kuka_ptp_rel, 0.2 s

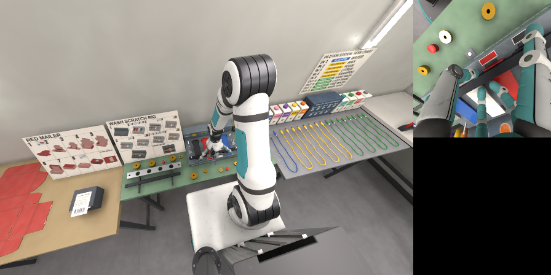R joints -1 30 131 -2 19 3, 441 7 69, 0 -1 -100, 100 -1 0, 31, tips 0 -24 146, 105 -34 136, 14 18 146, -15 18 146, -106 -34 135. Torso joints 756. Base. Head -14 54. Camera 13 169 872, 56 -14 -81, -25 -97 0

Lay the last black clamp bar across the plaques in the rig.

PTP_REL {A1 0.00, A2 -0.27, A3 0.07, A4 0.02, A5 0.19, A6 -0.01}
GRIP(30.7)
SET_thumb({thumb_x 0.0, thumb_y 0.2, thumb_z 0.9})
SET_index({index_x 4.5, index_y -1.7, index_z -3.8})
SET_little({little_x -4.2, little_y -1.0, little_z -3.3})
